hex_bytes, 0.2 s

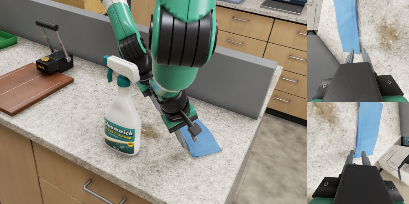R 144 533 628, 37 89 28, 84 -45 31, 23. L 90 533 767, 50 87 6, -82 49 -30, 24. Base. Camera 575, 5 55 84, 100 -8 0

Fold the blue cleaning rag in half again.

84881681B8F97C3825AB382581883B6987847D8AA2800800800
